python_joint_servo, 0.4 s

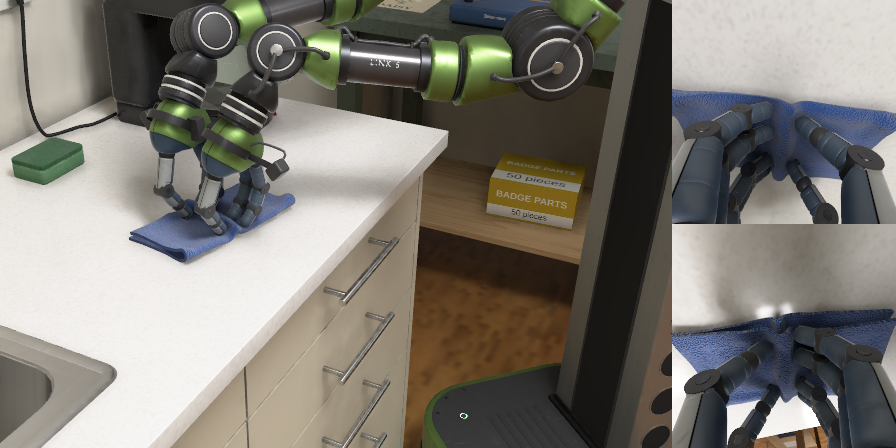R joints -17 42 43 20 -51 160, 709 13 22, -10 10 -99, -85 -52 4, 18, tips 0 -19 145, 12 17 147, -12 16 147. L joints -16 26 70 -25 -66 -125, 673 73 22, 4 -14 -99, 85 52 -4, 19, tips 0 19 145, 12 -18 146, -12 -16 147. Torso joints 735. Camera 882 1086 596, -29 -82 -49, -94 33 2
right.servo_j([-0.288, 0.729, 0.756, 0.342, -0.886, 2.797])
right.gripper.move(0.018)
right.move_thumb(0.000, -0.019, 0.145)
right.move_index(0.012, 0.017, 0.147)
right.move_middle(-0.012, 0.016, 0.147)
left.servo_j([-0.286, 0.458, 1.217, -0.431, -1.149, -2.181])
left.gripper.move(0.019)
left.move_thumb(0.000, 0.019, 0.145)
left.move_index(0.012, -0.018, 0.146)
left.move_middle(-0.012, -0.016, 0.147)
torso.move(0.735)

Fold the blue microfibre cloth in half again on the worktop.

right.servo_j([-0.287, 0.733, 0.738, 0.347, -0.877, 2.791])
right.gripper.move(0.000)
right.move_thumb(0.000, -0.011, 0.145)
right.move_index(0.012, 0.011, 0.147)
right.move_middle(-0.012, 0.008, 0.147)
left.servo_j([-0.285, 0.460, 1.206, -0.430, -1.144, -2.178])
left.gripper.move(0.000)
left.move_thumb(0.000, 0.011, 0.146)
left.move_index(0.012, -0.011, 0.147)
left.move_middle(-0.012, -0.007, 0.147)
